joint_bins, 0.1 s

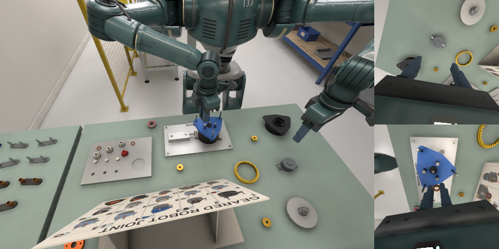R joints 104 28 -111 112 -84 72 -32, 390 -78 143, 0 -1 -100, 92 40 0, 17. L joints 110 44 -116 95 -76 78 -103, 490 234 186, -1 1 -100, 50 -86 -1, 73. Torso joints 458. Base. Camera 825 -118 605, -65 -3 -76, -4 100 -1

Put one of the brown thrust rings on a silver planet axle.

125 126 127 127 125 126 129 26 128 128 128 128 128 128 128 169 128 128 128 128
